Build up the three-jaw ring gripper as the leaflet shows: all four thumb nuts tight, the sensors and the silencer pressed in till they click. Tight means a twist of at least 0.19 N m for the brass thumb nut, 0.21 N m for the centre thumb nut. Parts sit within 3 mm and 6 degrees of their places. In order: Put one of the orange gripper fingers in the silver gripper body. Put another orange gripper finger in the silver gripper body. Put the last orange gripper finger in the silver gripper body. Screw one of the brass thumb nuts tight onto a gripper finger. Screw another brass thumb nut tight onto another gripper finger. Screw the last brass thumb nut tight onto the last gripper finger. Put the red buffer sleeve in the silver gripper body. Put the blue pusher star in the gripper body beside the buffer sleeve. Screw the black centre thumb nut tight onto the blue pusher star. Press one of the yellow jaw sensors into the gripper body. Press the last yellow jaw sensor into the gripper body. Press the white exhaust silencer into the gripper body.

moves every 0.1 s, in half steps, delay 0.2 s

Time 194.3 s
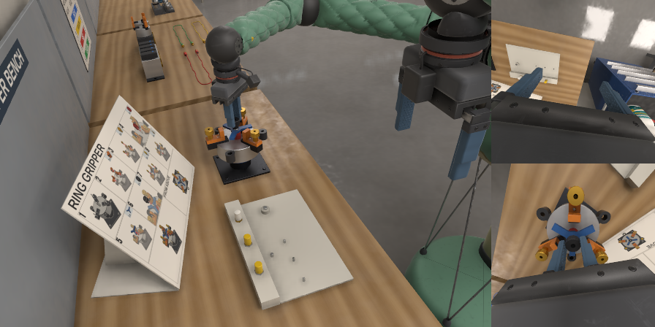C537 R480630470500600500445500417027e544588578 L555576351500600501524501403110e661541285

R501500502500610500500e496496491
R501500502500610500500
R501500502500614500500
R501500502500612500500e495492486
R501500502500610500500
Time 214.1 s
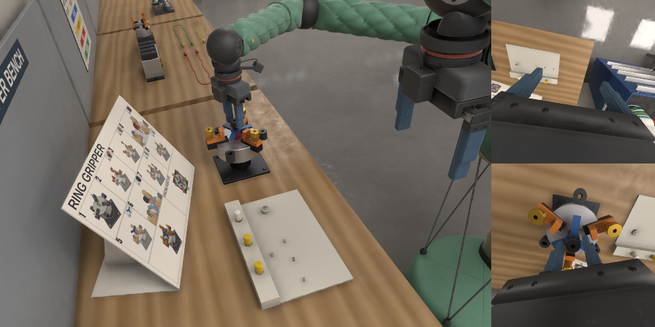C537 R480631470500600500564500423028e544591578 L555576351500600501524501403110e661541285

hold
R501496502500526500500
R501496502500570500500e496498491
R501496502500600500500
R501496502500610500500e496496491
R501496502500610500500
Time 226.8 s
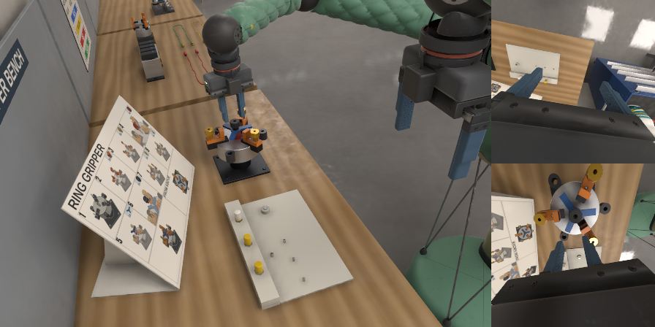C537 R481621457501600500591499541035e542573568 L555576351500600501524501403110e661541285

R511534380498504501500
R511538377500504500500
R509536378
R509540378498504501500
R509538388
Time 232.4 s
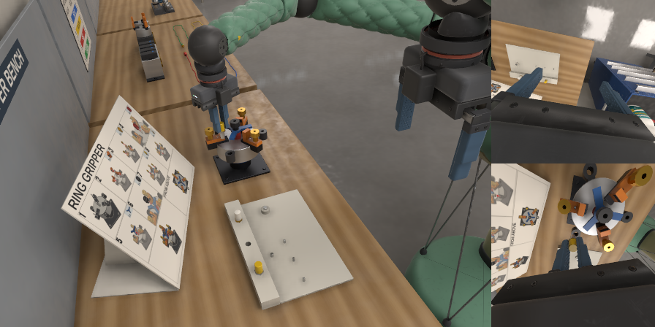C537 R471624456500600500575500566015e539575561 L555576351500600501524501403110e661541285

R484502585502488499500
R488512570500490500500
R493524549500492500500
R496532530
R500536514501498502500e496516498
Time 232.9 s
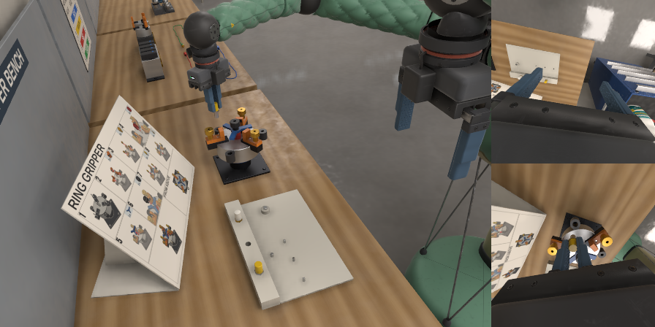C537 R466624481500600500566500575015e546579578 L554576351500600501524501403110e661541285

R502532503
R503522500
R503516500
R503508500
hold
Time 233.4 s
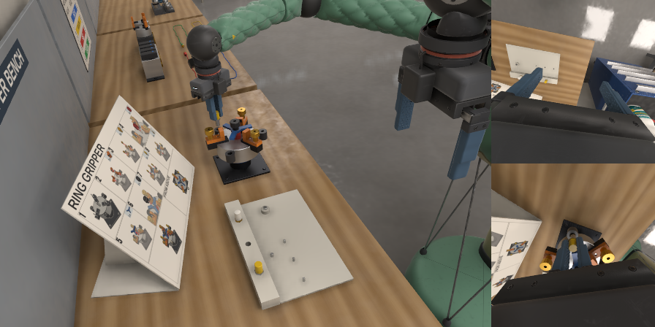C537 R466633483500600500565500576015e547582581 L554576351500600501524501403110e661541285

R501498502
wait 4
R502498499
hold
hold
R503496500
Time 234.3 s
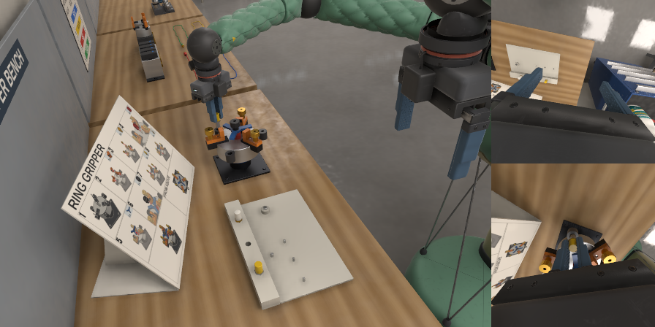C537 R466634483500600500565500576015e546583581 L555576351500600501524501403110e661541285

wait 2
R503500500
R503502500
R503506500
R503508500
R503508500
R501506502
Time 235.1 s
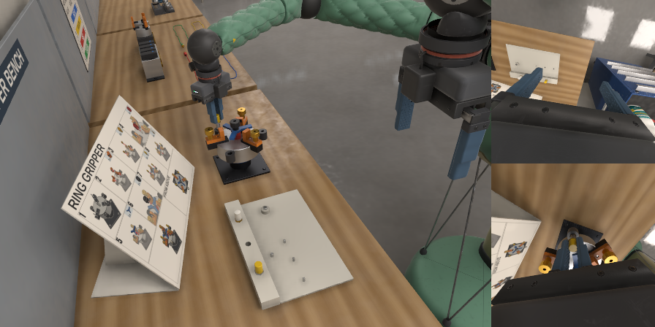C537 R466635483500600500565500576015e546583581 L555576351500600501524501403110e661541285

hold
hold
hold
R503502500
R503508500
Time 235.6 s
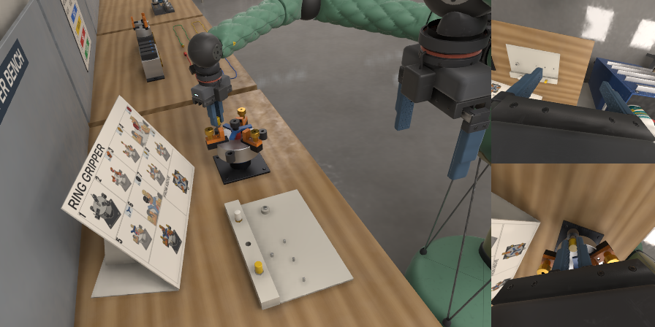C537 R466637483500600500565500576015e546584581 L554576351500600501524501403110e661541285

R501514502
R501516502
R504516502
R504516502
R504522502
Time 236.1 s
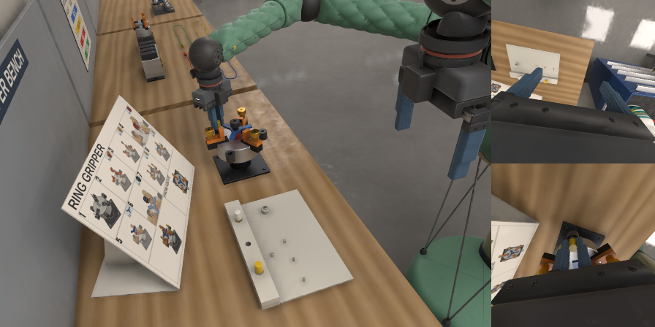C537 R466640483500600500565500576015e546585582 L555576351500600501524501403110e661541285

R503524500
hold
hold
R502508503
R502496503
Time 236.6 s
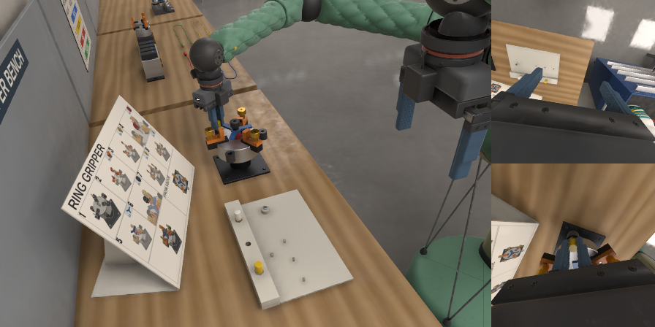C537 R466641483499600500565500576015e546586581 L555576351500600501524501403110e660541285

R504492502
R504490502
hold
hold
hold
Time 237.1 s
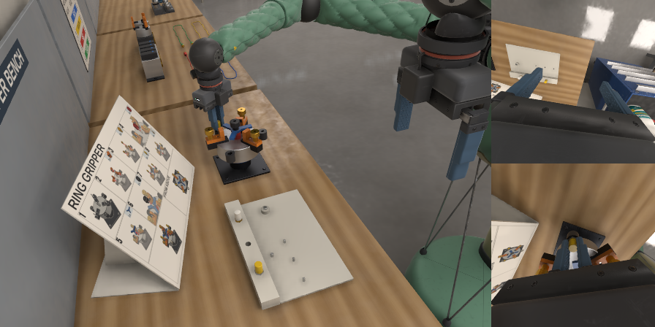C537 R466641483500600500565500576015e546586582 L554576351500600501524501403110e661541285

hold
R503494500
R503498500
R503500500
R502502503499500498512
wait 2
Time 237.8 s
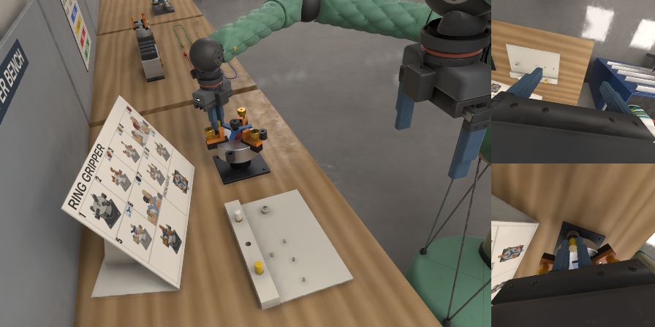C537 R466641483500600500565500576015e546586582 L555576351500600501524501403110e661541285

hold
hold
R503498500
hold
hold
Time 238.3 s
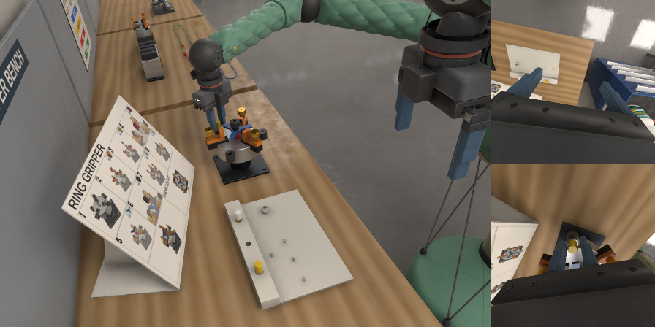C537 R466641483500600500565500576027e546586582 L554576351500600501524501403110e661541285

hold
R501490502
R501480502
R503466500e494486485
R503454498
R504442492
R506440484
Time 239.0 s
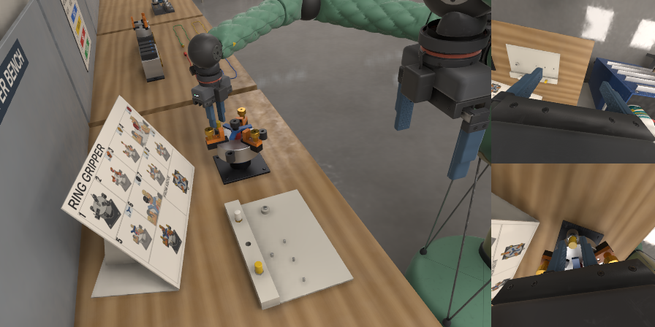C537 R466636483500600500565500576027e546584582 L554576351500600501524501403110e661541285

R509442467
R512452448
R517472427
R523490408
R526506391e466498417
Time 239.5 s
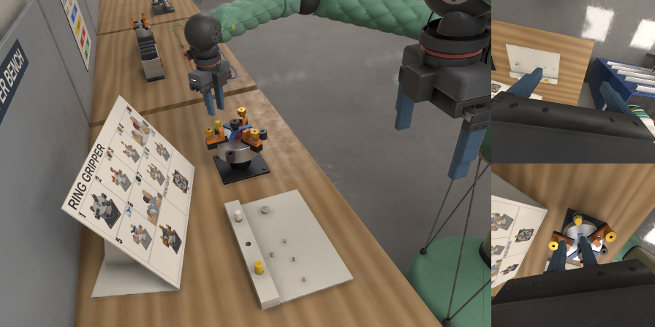C537 R468623474500600500565500576027e545578576 L555576351500600501524501403110e661541285

R529516382e464498403
R529520379
R528522377
R528522377
R529522379498500501503
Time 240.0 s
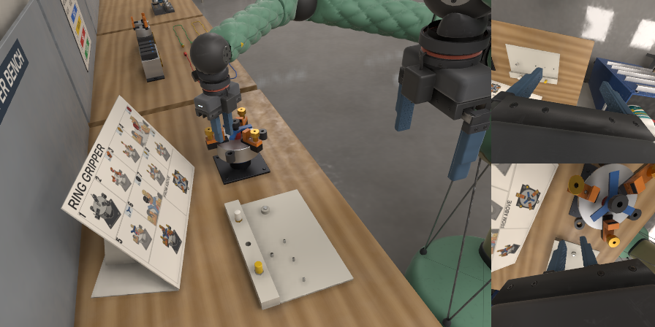C537 R475626442501600500565499576027e537576556 L555576351500600501524501403110e661541285

R529520382
R529520379
R528522377
R528522377e493514373
R529524379
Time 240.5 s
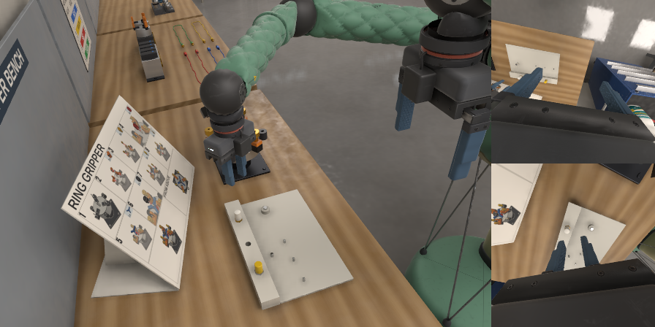C537 R482633408500600500565500576030e532579529 L555576351500600501524501403110e661541285

R529524389
R525530404
R520534417
R513532442
R511530460
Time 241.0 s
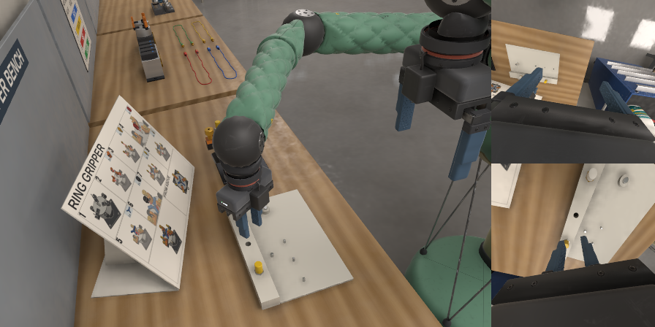C537 R489641378500600500565500576030e532582500 L555576351500600501524501403110e661541285

R507526478
R504520492
R503508500
R503502500
hold
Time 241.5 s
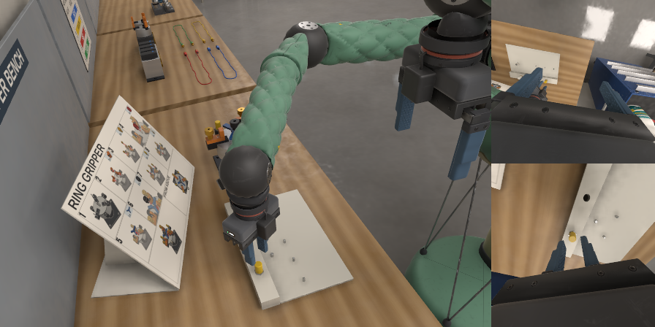C537 R491649369500600500565500576030e533586490 L555576351500600501524501403110e660541285

hold
hold
hold
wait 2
R502496506
hold
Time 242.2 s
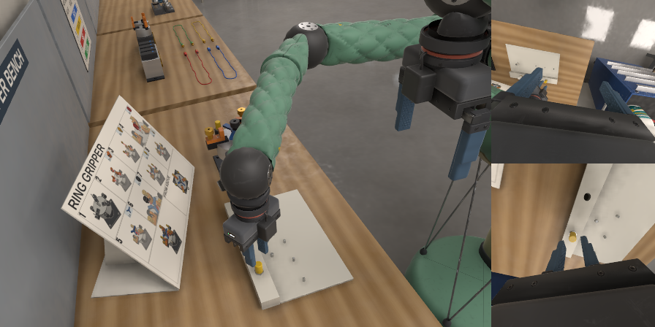C537 R491649369500600500565500576030e533587490 L555576351500600501524501403110e661541285

hold
hold
R503504500
R502512499
R502524499
R503534500
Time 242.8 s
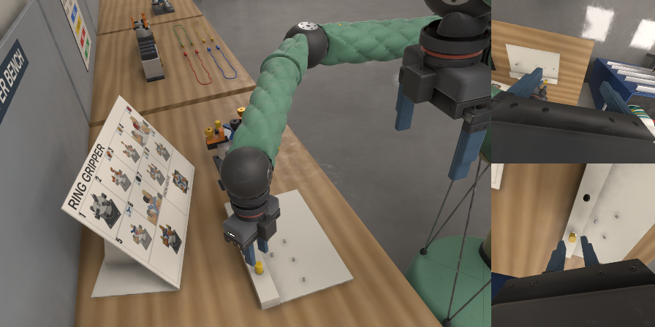C537 R491650370500600500565500576030e533587490 L555576351500600501524501403110e661541285

R503532500
R503524500
R501512502
R502502503
hold
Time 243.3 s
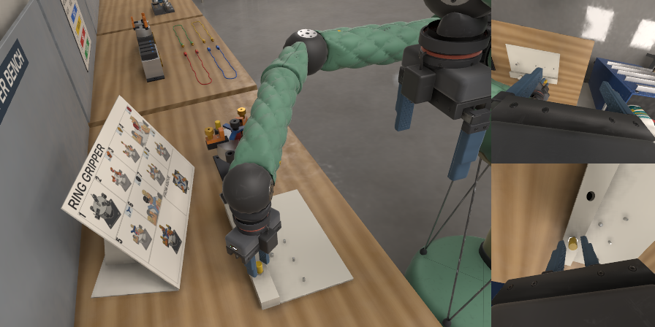C537 R491658369500600500565500576030e533591489 L554576351500600501524501403110e660541285

hold
R501498502500500500470
hold
hold
hold
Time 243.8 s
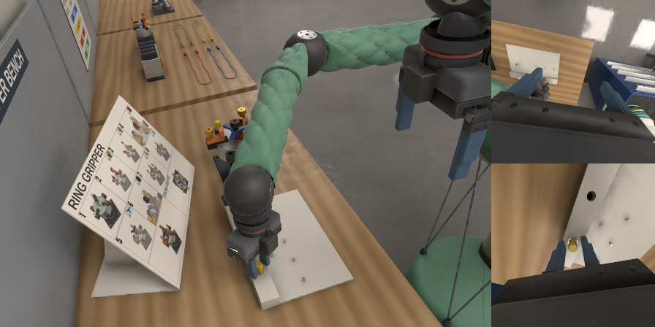C537 R491659369500600500565500576030e533592489 L555576351500600501524501403110e661541285

hold
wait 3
R502488503
R502480503
R502464503
R502452503
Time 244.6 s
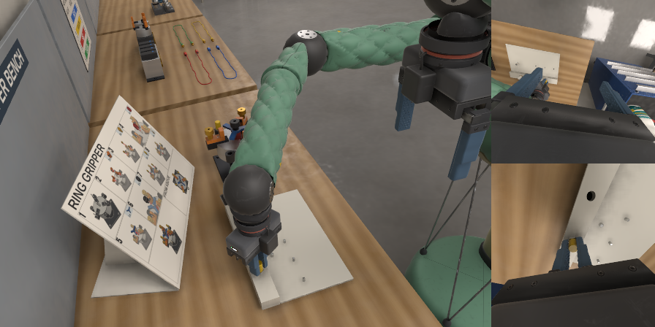C537 R491658369500600500565500576015e533592489 L555576351500600501524501403110e661541285

R500438510500502500500
R499430520
R497430537500506500500
R492434555500510500500
R485446576500514500500
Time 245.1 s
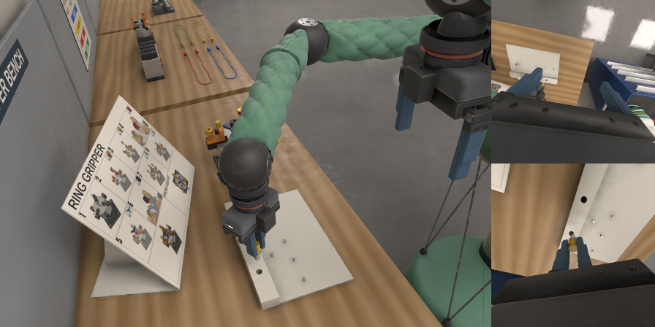C537 R491644371500600500566500575015e533585491 L555576351500600501524501403110e661541285

R484460592500518500500
R483474608502520499500
R479482623502522499500
R478484625500522500500
R477486627500524500500
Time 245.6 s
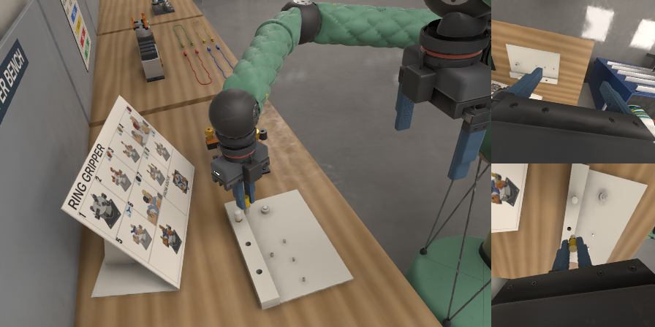C537 R486633395500600500577500564015e532578511 L555576351500600501524501403110e660541285

R478486625500524497500e509498589
R479488623500522497500
R479488620500522500500
R482494610500520500500
R483500598502518499500
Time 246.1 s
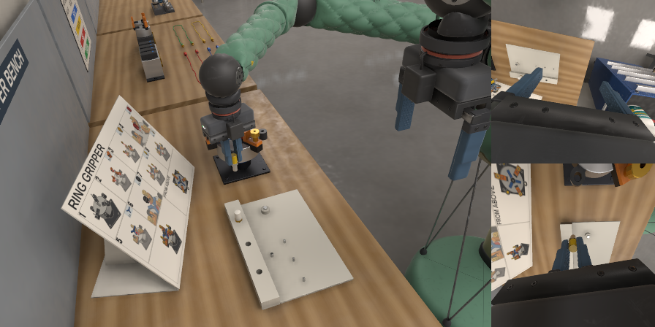C537 R480630428500600500589500546015e534576541 L555576351500600501524501403110e661541285

R486506581502514499500
R492510555500510500500
R493512539500508500500
R498512521
R500508510
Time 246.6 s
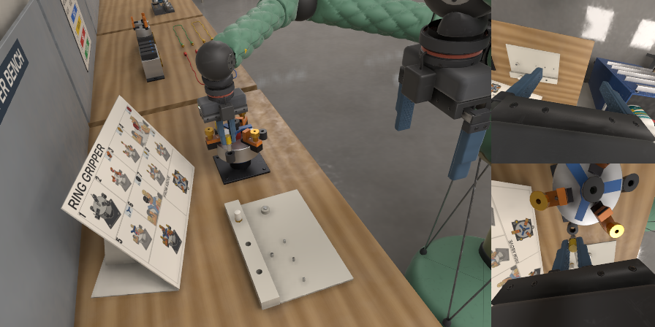C537 R476632450500600500594500533015e538577560 L555576351500600501524501403110e661541285

R502504503
hold
hold
R502498503
hold
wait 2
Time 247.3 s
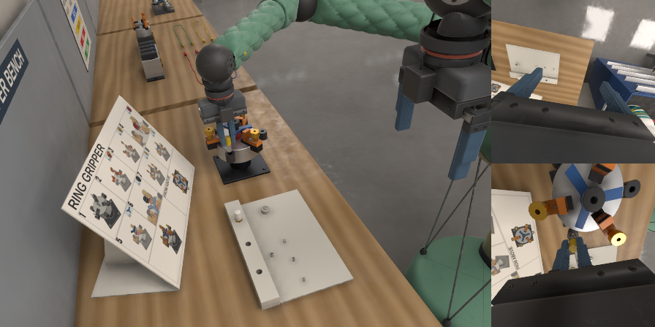C537 R475634452501600500595499532015e539579562 L555576351500600501524501403110e661541285

hold
hold
R503496500
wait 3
R501500502
R501502502
R501506502
R502510503
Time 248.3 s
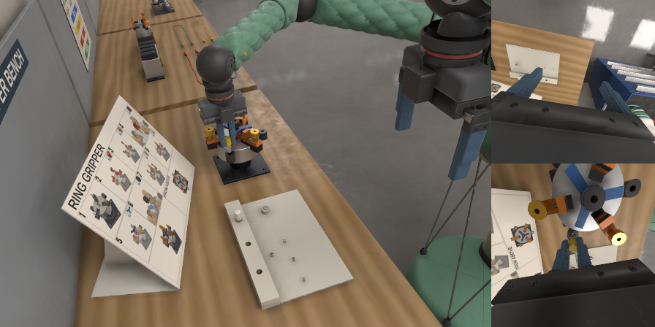C537 R475635451501600500595499532015e538579562 L555576351500600501524501403110e661541285

R502508503
R501506502
hold
hold
hold
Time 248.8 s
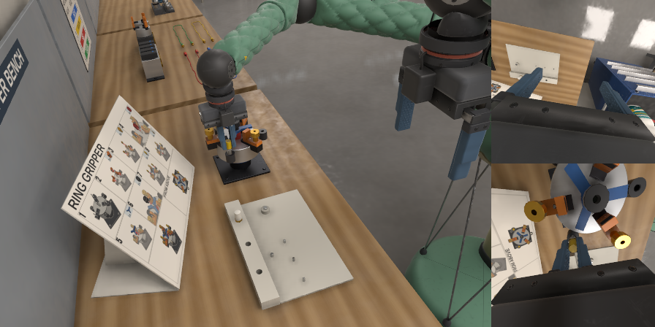C537 R475637451501600500595499532015e538580562 L555576351500600501524501403110e661541285

R502502503
R502510503
R502516503
R501516502
R501516502
R502516503
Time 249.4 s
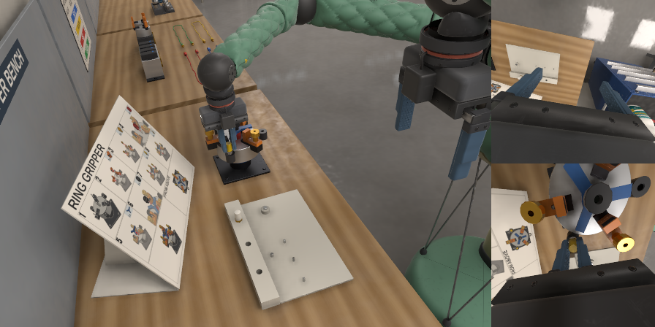C537 R475640451501600500595499532015e538581562 L555576351500600501524501403110e661541285

R502520503
R502524503500500500500
hold
hold
hold
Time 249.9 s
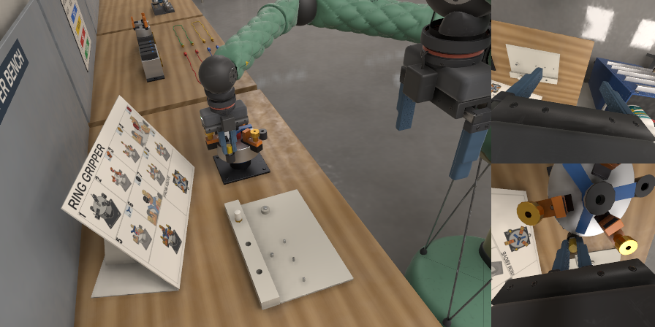C537 R475641451500600500595501532015e538582562 L555576351500600501524501403110e661541285

R502508503e494500485
R502498503e496496488
R502492503e496504491
R502490503e495506489
hold
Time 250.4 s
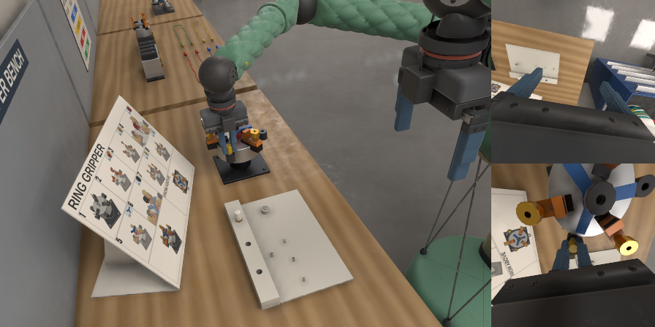C537 R475641451500600500595500532015e538581562 L554577351500600501524501403110e660541285

hold
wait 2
R502496503
R502500503
hold
R502502503500500500512
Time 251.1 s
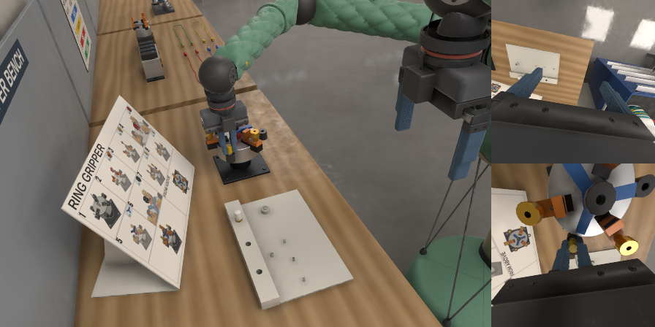C537 R475641451500600500595500532015e538581562 L555576351500600501524501403110e661541285

hold
hold
hold
R501498502
hold
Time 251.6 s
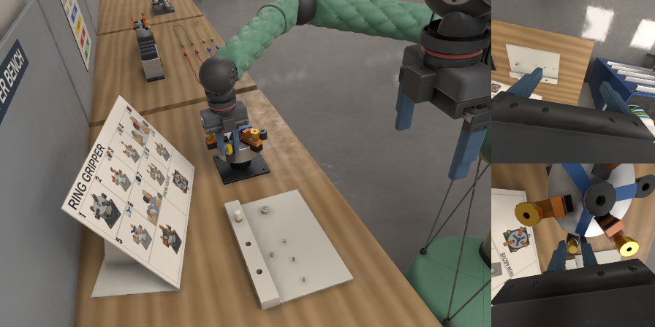C537 R475641451500600500595500532027e538581562 L555576351500600501524501403110e661541285

hold
R501490502
R501482502
R502466503
R504454502
R504444495
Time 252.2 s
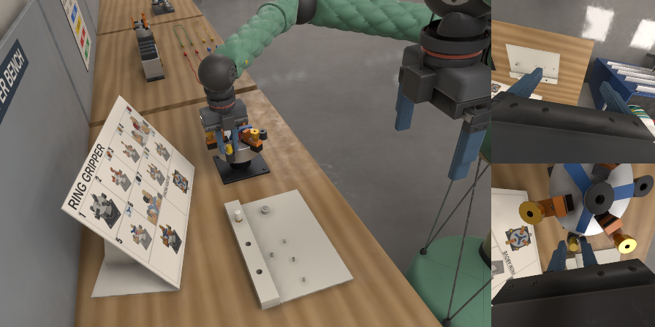C537 R475639451500600500595500532027e538581562 L555576351500600501524501403110e661541285

R503442483
R504452468
R505470452
R508494431
R510516414500500500503e476508414
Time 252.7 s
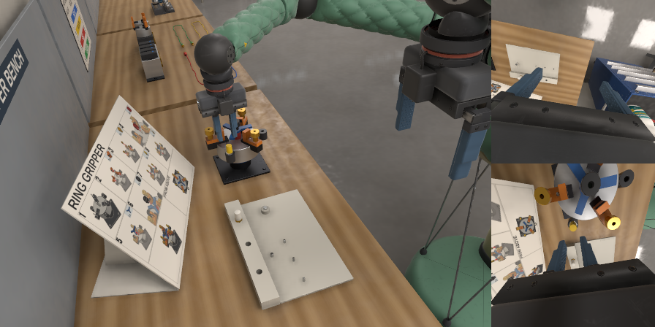C537 R476626446500600500595500532027e538575558 L555576351500600501524501403110e661541285

R511538401e474516401
R512552396
R510558407
R509556423
R508550445
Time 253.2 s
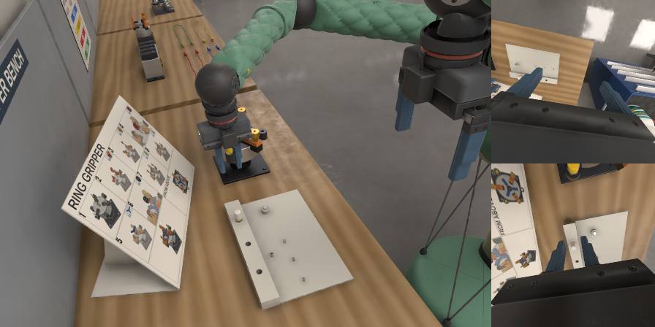C537 R478635420500600500595500532030e533577538 L554576351500600501524501403110e661541285

R507542461
R504534478
R503524490
R502512499
hold
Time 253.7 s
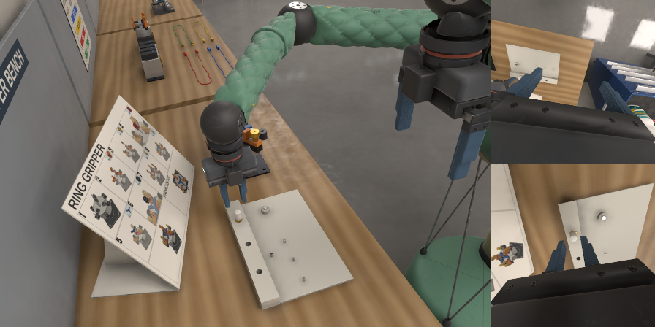C537 R479648408500600500595500532030e531583525 L555576351500600501524501403110e661541285

hold
R502498503
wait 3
R503504500
R503512500
R503524500
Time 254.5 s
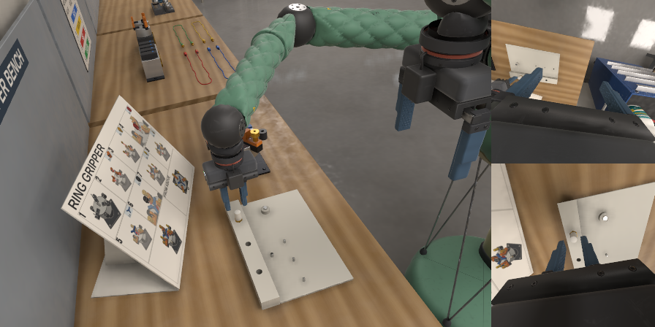C537 R479649408500600500595500532030e530584524 L555576351500600501524501403110e661541285

R504532499
R503532500
R501524502
R501514502
hold
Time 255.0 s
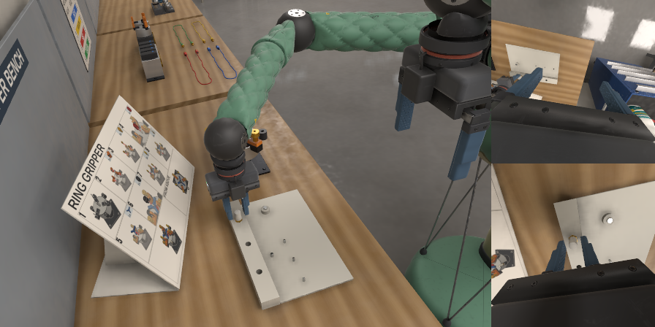C537 R480657407500600500595500532030e530588524 L554576351500600501524501403110e661541285

hold
R502496503500500500470
hold
R501498502
hold
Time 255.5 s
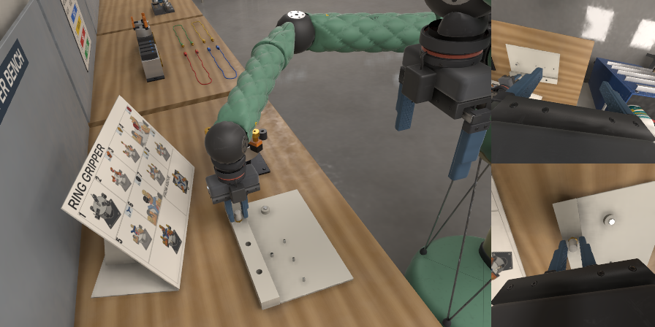C537 R480659407500600500595500532015e530589524 L555576351500600501524501403110e661541285

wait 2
R501490502
R501480502
R502464503
R502448503
R502428503
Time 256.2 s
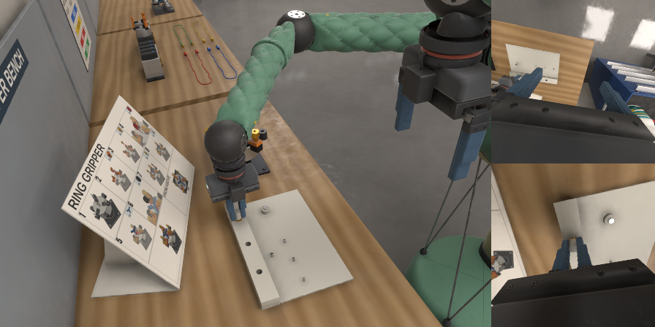C537 R480657407500600500595500532014e530588523 L554576351500600501524501403110e661541285

R503416505
R505412514500498500500
R507412524500496500500
R512422545500490500500e508468526
R518434563500486500500
